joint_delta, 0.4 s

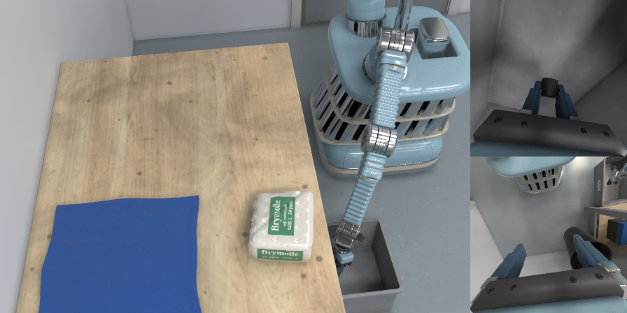R joints -46 32 -7 53 -12 107 37, 451 18 899, 0 0 -100, 0 100 0, 94. L joints 73 87 7 50 -18 13 -41, 306 684 76, 19 16 -97, -33 94 9, 30. Torso joints 250. Camera 648 1740 1971, -1 -65 -76, -100 8 -5

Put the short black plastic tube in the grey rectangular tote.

L510580527396492516466471
